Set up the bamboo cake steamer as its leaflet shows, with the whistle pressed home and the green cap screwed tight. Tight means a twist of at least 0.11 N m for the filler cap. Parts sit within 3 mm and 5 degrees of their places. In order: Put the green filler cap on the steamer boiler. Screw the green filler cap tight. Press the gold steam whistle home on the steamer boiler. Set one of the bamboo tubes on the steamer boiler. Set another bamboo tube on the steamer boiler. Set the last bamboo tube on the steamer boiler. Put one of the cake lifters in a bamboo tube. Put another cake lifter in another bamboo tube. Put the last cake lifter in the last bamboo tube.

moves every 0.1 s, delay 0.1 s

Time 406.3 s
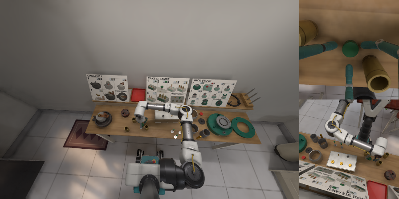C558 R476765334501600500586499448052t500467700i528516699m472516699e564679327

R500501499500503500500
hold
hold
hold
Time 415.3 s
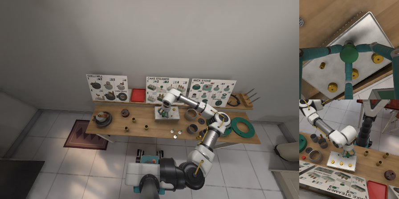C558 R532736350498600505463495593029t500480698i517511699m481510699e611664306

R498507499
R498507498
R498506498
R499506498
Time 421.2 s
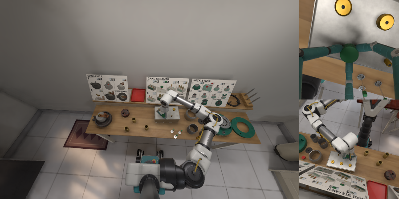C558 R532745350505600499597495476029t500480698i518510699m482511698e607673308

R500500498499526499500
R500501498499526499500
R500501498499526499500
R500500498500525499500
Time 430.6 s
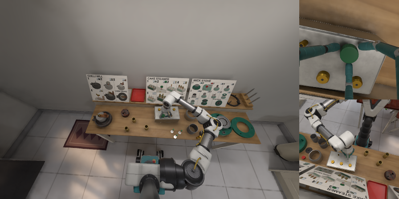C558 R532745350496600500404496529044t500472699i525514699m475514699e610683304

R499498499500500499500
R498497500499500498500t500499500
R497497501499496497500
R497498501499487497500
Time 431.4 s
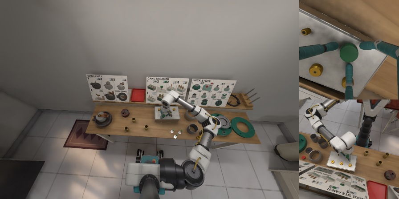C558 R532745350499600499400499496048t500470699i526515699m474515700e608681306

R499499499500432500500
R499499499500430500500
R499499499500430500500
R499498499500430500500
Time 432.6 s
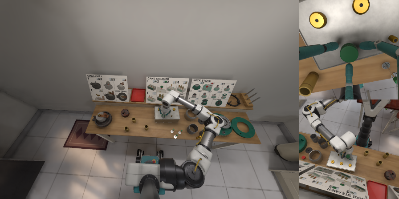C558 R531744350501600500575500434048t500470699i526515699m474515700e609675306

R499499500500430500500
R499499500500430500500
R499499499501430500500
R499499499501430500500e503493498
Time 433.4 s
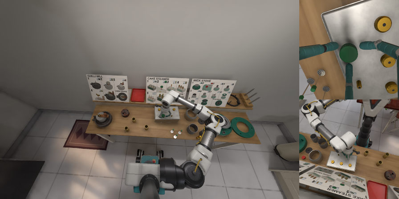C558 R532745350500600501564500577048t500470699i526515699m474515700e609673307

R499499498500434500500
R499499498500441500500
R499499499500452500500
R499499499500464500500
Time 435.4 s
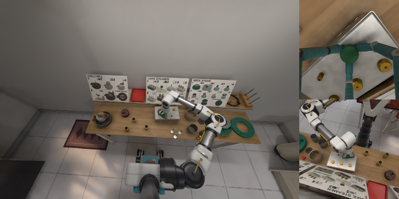C558 R532745349499600500469500595030t500479698i519510698m481511699e609672306

hold
hold
R499497499
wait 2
R499497499500501500500
R499498499500504500500
R499499499500507500500
R499499498501511500500i484493495
R498499498501514500500
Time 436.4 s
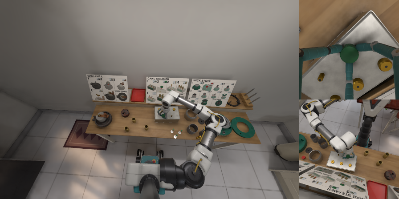C558 R532745349499600500473500596030t500479698i519510698m481512699e609672306

R498500499500516500500
R499500499500517500500
R499501499500517500500
R499501499500517500500
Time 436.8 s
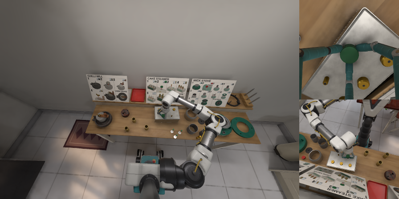C558 R532746349499600501489499599030t500480698i519511698m481511699e609672306

R499501499500517500500i482492494m518488493
R499500499500517500500t500513496i480491493m520486492
R499500499500517500500t500515495i477489492m523485491
R499500499500517500500t500516494i476489491m524485490
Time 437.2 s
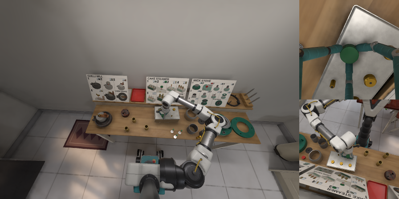C558 R532746350499600501509499600030t500480698i519511698m481511699e610673306

R499500499500517500500t500516495
R499500499500517500500
R499500499500517500500
R499500499500517500500
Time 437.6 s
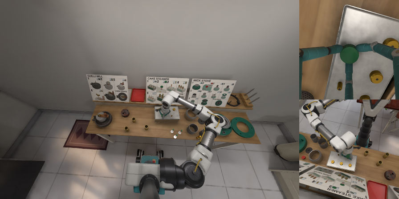C558 R532746350499600501528499596030t500480698i518511698m481511699e610673306

R499500499500517500500
R499501499500517500500
R499500499500517500500
R499500499500517500500
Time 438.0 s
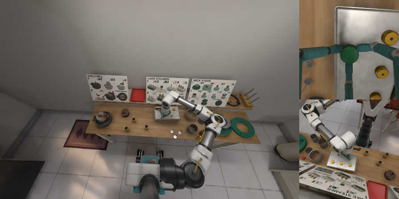C558 R532746350499600501546499589030t500480698i518511698m481511699e610674306

R499500499500517500500
R499500499500517500500
R499500499500517500500
R499500499500517500500
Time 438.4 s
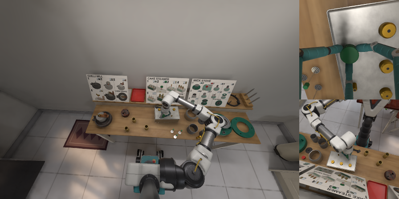C558 R532746350499600502563499578030t500480698i518511698m481511699e609674306

R499500499500517500500
R499500499500517500500
R499500499500517500500
R499500499500517500500
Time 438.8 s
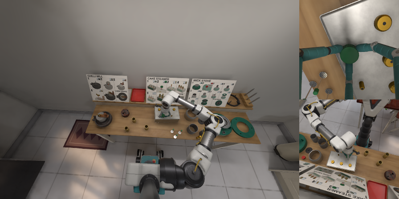C558 R532746350499600502577499564030t500480698i518511698m481511699e609675306

R499500499500517500500
R499499499500517500500
R499500499500517500500
R499500499500517500500
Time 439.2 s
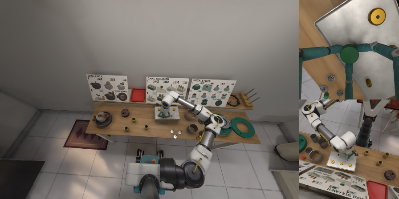C558 R531746350500600502588499548030t500480698i518511698m481511699e609675306

R499500499500517500500
R499500499500517500500
R499500499500517500500
R499500499500517500500
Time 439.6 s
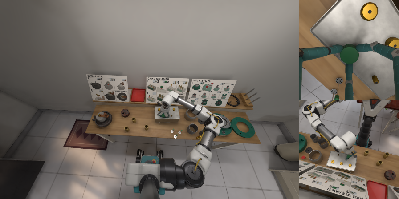C558 R531746350500600502595499530030t500480698i518511698m481511699e609676306

R499500499500517500500
R499500499500517500500
R499500499500517500500
R499500498500517500500
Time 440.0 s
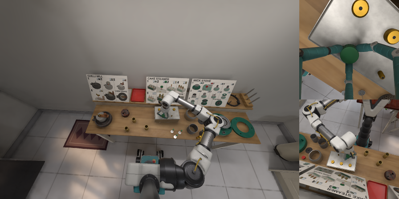C558 R531746350500600502599500511030t500480698i518511698m481511699e609676306

R499500498500517500500t500515496i476488491m525486491
R499500498500517500500
R499500499500517500500
R499500499500516500500
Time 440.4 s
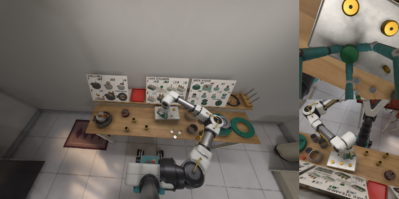C558 R531746350500600502600500491030t500480698i519510698m481511699e609677306

R499499499500516500500
R499500499500517500500
R499500499500517500500
R499500499500517500500
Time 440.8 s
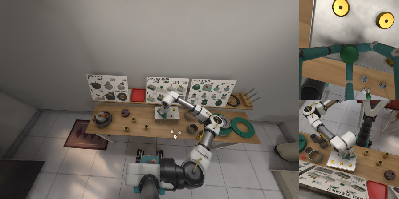C558 R531746350501600501596500472030t500480698i519510698m481511699e609677306

R499500499501517500500i475490490m523485490
R499500499501517500500
R499500498500517500500
R499499498500517500500
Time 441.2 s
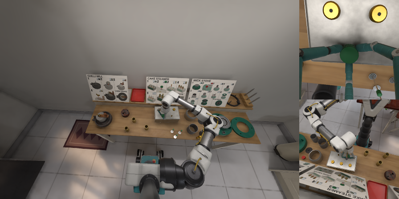C558 R531746350501600502589500454030t500480698i518510698m481511699e609678306

R499500499500517500500
R499500499500517500500
R499500499500517500500
R499500499500517500500
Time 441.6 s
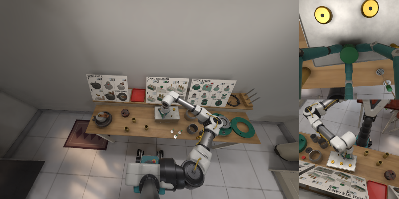C558 R531746350501600501578500438030t500479698i518510698m481510699e609679306

R499499499500517500500
R499500498500517500500
R498500499500517500500
R498499499500517499500
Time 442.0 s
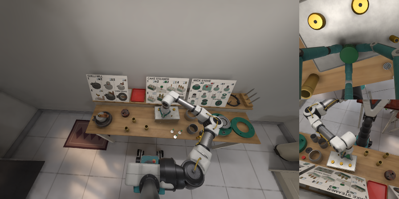C558 R532746350501600501564500424030t500479698i518510698m481510699e609679306

R498500499500517499500
R499500499500516500500
R499500498500516500500t500516495i476489491m525487491
R499500498500517500500
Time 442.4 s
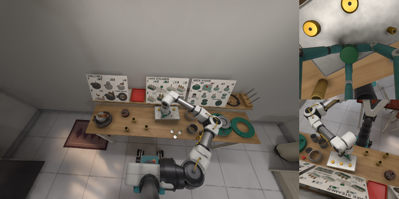C558 R532746350501600501548500413030t500479698i518510698m481510699e608680306

R499500499500517500500
R499500499500517500500
R499500499500517500500
R499500499500517500500
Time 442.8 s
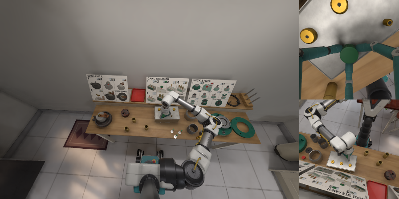C558 R532746350501600500531500405030t500479698i518510698m481511699e608680306

R499499499500517500500
R499500499501517500500
R499500499501517499500
R499500499500515499500
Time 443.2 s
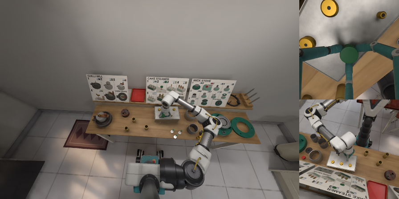C558 R532746351501600500512500401030t500479698i518510698m481511699e608681305

hold
R499500499500505500500
hold
hold
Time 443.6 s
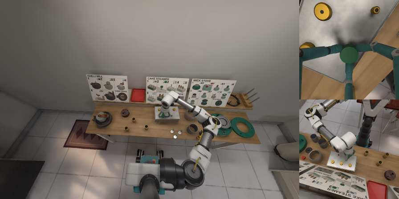C558 R532746351501600500498500400030t500479698i518510698m481511699e608681306

Ri476490491m524485490
hold
R499499499500502500500
R499500499500505500500
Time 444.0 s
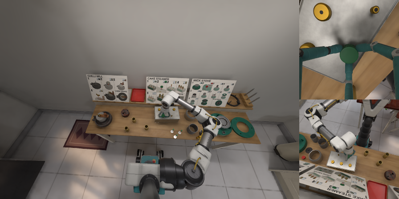C558 R532746351501600500498500400030t500479698i518510698m481510699e608682306

R499500499500508500500
R499500499500510500500
R498500499500511500500
R498500499500512499500
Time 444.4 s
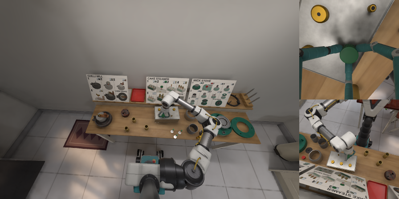C558 R532746351501600500490500400030t500479698i518510698m481510699e608682305

R499499499500512499500
R499500499500512500500
R499500499500512500500
R499500499500512500500
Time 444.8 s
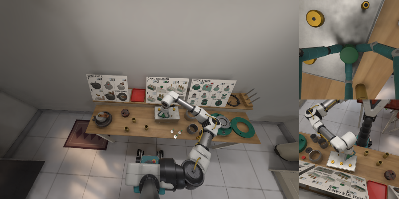C558 R532746351501600500477500403030t500479698i518510698m481510699e608682306

R499500499500512500500m525487490
R499500499500512500500
R499499499500512500500
R499500499500512499500
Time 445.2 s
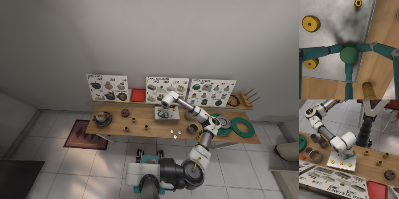C558 R532746351501600500463500407030t500479698i518510698m481511699e608683305

R499500499500512499500
R499500499500512500500
R499500499500512500500
R499499499500512500500
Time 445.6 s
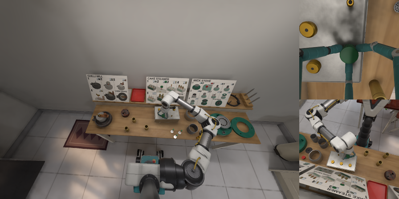C558 R532746351501600499451500413030t500479698i518510698m481511699e607683306

R499500499500512499500
R499500499500512499500
R499500499500512500500
R499499499500512500500
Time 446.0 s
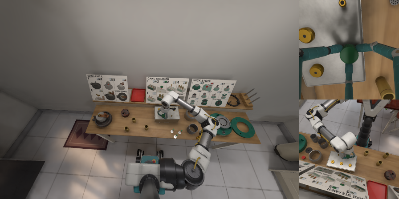C558 R532746351501600499439500420030t500479698i518510698m481511699e607684306

R499500499500513500500
R499500499500513500500
R499500499500512500500t499514496i479490492m522488492
R499500499500512500500t499516495i476489491m525486490
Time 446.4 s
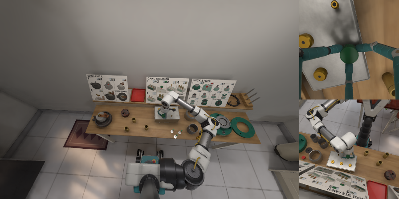C558 R532746351501600499429500430030t500479698i518510698m481511699e607684306

R499500499500512500500
R499500499500512499500
R499500499500512499500
R499500499500512500500
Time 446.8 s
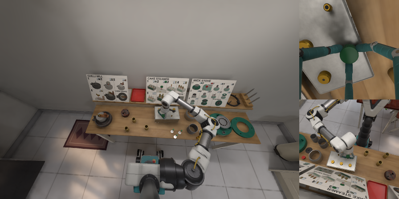C558 R532746351501600499420500440030t500480698i518510698m481511699e607685306

R499499499500512500500
R499499499500512500500
R499500499500512500500
R499500499500512500500
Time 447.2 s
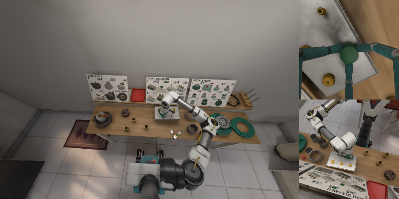C558 R532746350501600499412500452030t500480698i518510698m481511699e607685305

R499500499501512500500
R499500499500512499500
R499499499500512499500
R499500499500512499500
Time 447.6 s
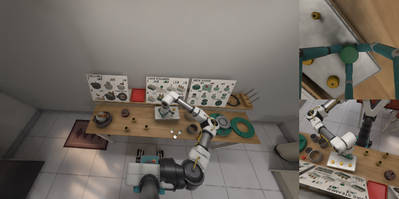C558 R532746350501600499406500465030t500480698i518510698m481511699e607686305

R499500499500512500500t499514496i478490492m523487492
R499500499500512500500t499510497i483493494m518489493
R499500499500513500500t499513497i480491493m521488493
R499500499500513500500t499515496i477490492m524487491
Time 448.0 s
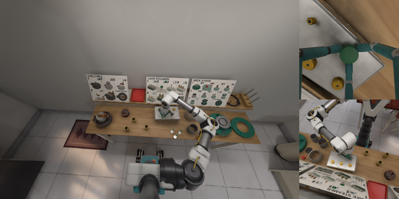C558 R532746350501600499402501478030t500479698i518510698m481511699e606687305

R499500499500512500500t499516495i476489491m525486490
R499500499500512500500t499516495
R499500499500512500500t499516495
R499500499500512500500
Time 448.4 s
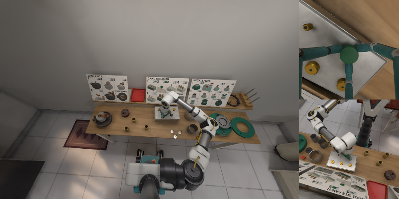C558 R533746350501600499400500492030t500480698i518510698m480511699e606687305

R499500499500512500500
R499499499500512499500
R499500499500512499500
R499500499500512499500
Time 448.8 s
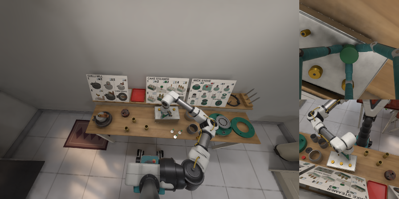C558 R533746350500600499400500506030t500480698i518510698m480511699e606688305

R499500499500512500500
R499500499500512500500
R499499499500512500500
R499500499500512500500
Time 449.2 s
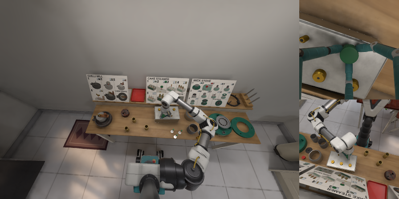C558 R533746350500600499402501520030t500480698i518510698m481511699e606689305

R499500499500512500500
R499500499500512500500t499513496i479490492m523487491
R499500499500509500500t499515495i476489491m525486490
Rt499515495
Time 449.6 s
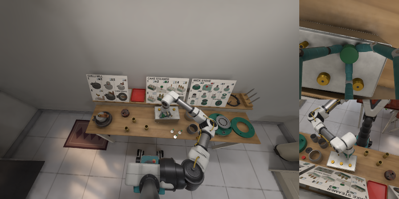C558 R533746350500600499406501533030t500480698i518510698m481511699e606689305

Rt499515495
Rt499515496
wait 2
Rt499509497i486493495m515491495
Rt500502499i497499499m503498499
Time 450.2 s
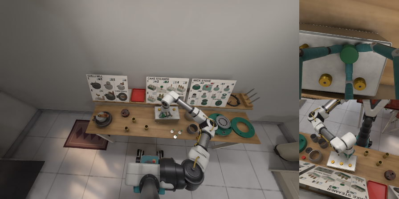C558 R533746350500600498407501537032t500479698i519511698m480511699e606689305

Rt500499500i501500500m499500500
Rt500499500i501501500m499501500
Rt500498500i501501500m499501500
Rt500498500i502501500m498501500
Rt500495500i504503500m496502500
Rt500494501i505503501m496502500
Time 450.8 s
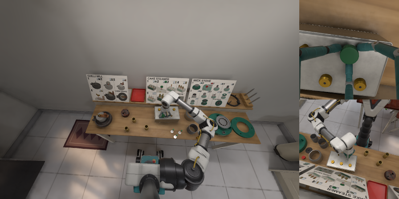C558 R533747350500600498407501537037t500476698i521512698m477513699e606690305

hold
Rt500497501
R499498499
R498496499501500500500
R498495500501497501500
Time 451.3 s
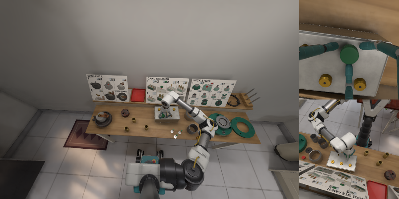C558 R533747350500600498407501537047t500470699i525515699m474515699e606689305

R498495500501488501500
R499497500501474500500
R499499500500458500500
R499500499500445500500
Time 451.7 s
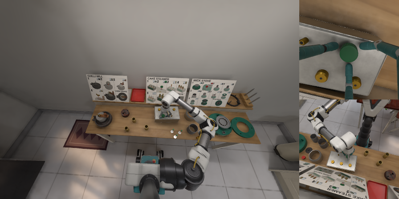C558 R532746350499600500402500520047t500470699i525515699m474515699e606689305

R499500499500437500500
R499499499500434500500
R499499499500433500500
R499498500500433500500
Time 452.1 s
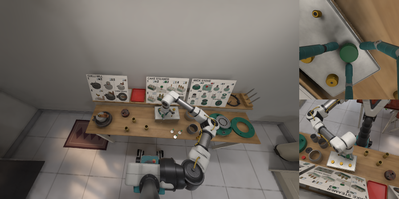C558 R532746351500600499412499452047t500470699i525515699m474515699e607686305

R500499499500433500500
R500498499500433500500
R499499499500433500500
R499499499500433500500
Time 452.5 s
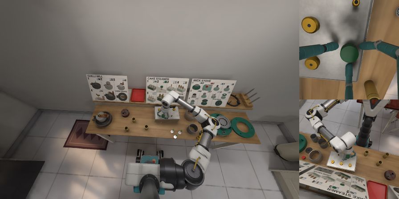C558 R532746351501600499470499405047t500470699i525515699m474515699e607684305

R499498499500433500500
R499498499500433500500
R499499499500433500500
R499499499500433500500
